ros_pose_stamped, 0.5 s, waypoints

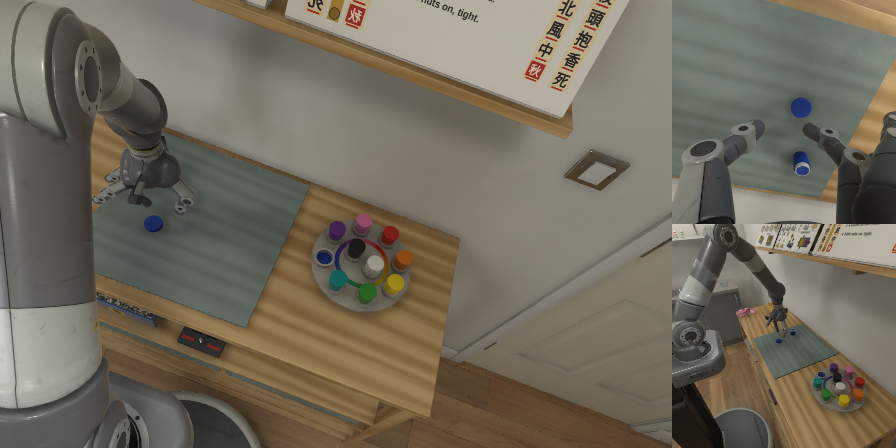R 534 193 110, 0 -1 -100, -17 99 -1, 51, tips 0 -38 176, 30 125 157, 0 36 178, -30 125 157. Base. Camera 85 -201 926, 57 1 -82, 29 -94 19
pose: {position: {x: 0.5336, y: 0.1932, z: 0.1097}, orientation: {x: 0.086, y: -0.996, z: 0.003, w: 0.001}}
gripper: {position: 0.0508}
thumb: {thumb_x: 0.0000, thumb_y: -0.0381, thumb_z: 0.1755}
index: {index_x: 0.0303, index_y: 0.1247, index_z: 0.1568}
middle: {middle_x: 0.0000, middle_y: 0.0360, middle_z: 0.1777}
ring: {ring_x: -0.0303, ring_y: 0.1247, ring_z: 0.1570}
base: {forward: 0.0000, left: 0.0000, turn_left: 0.000}

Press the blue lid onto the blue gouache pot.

pose: {position: {x: 0.5252, y: 0.2283, z: 0.0612}, orientation: {x: 0.086, y: -0.996, z: 0.001, w: 0.001}}
gripper: {position: 0.0516}
thumb: {thumb_x: 0.0000, thumb_y: -0.0389, thumb_z: 0.1755}
index: {index_x: 0.0303, index_y: 0.1255, index_z: 0.1563}
middle: {middle_x: 0.0000, middle_y: 0.0362, middle_z: 0.1776}
ring: {ring_x: -0.0303, ring_y: 0.1247, ring_z: 0.1572}
